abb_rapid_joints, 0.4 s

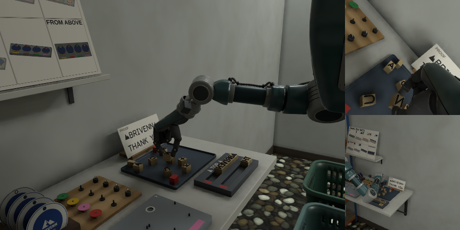R joints 3 44 -12 106 39 -60 9, 500 -274 60, 0 0 -100, 98 20 0, 10, tips 15 29 124, 16 63 125, 7 44 64, -10 41 57, -21 41 52. Torso joints 780. Base. Camera 87 390 412, 49 -83 -29, -87 -50 -3
MoveAbsJ [3.2,44.4,-11.7,105.8,38.8,-59.7,9.3], vmax, fine, tool0;
g_MoveTo 9.8;
Set_thumb [15.1,28.9,124.2];
Set_index [15.9,63.0,125.3];
Set_middle [6.9,44.5,63.8];
Set_ring [-9.6,41.4,56.9];
Set_little [-21.5,41.2,51.7];
Set_torso [780.2];
Set_base [0.0,0.0,0.0];

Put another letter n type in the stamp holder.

MoveAbsJ [-7.3,45.8,-6.0,115.2,33.4,-61.0,18.0], vmax, fine, tool0;
g_MoveTo 0.0;
Set_thumb [16.0,40.3,121.4];
Set_index [16.4,53.6,122.4];
Set_middle [6.9,45.2,62.4];
Set_ring [-10.6,42.8,55.3];
Set_little [-21.6,41.6,50.5];
Set_base [-0.1,0.1,0.0];
